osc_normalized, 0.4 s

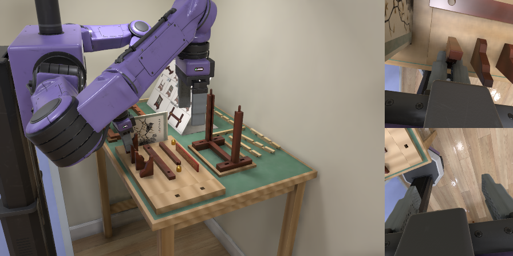R 349 -383 363, 0 0 -100, 0 -100 0, 94. L 254 78 45, 20 4 -98, 19 -98 0, 11. Base. Camera 141 -1060 653, 27 86 -43, 96 -29 3

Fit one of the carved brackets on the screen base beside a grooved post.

[0.000, 0.000, 0.000, 0.000, 0.000, 0.000, -1.00, 0.268, 0.036, 0.104, 0.000, 0.000, 0.000, 0.99, 0.000, 0.000, 0.000]
